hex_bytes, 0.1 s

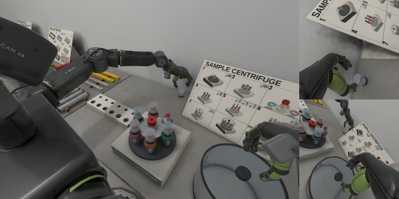R 230 307 162, 0 100 0, 12 0 99, 49, tips 15 15 124, 23 79 126, 6 79 125, -10 40 66, -21 39 60. L 177 458 704, 15 97 21, -99 16 -4, 47, tips 15 -16 124, 24 -78 125, 6 -78 125, -10 -40 66, -22 -39 60. Base. Camera 550, -2 62 78, 100 3 0

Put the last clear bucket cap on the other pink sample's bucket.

8008008008008008007DD8008008008008008008008008008008008008008008007FC7FB84980080080082F800800800800800800800800800800800800800800800800800800
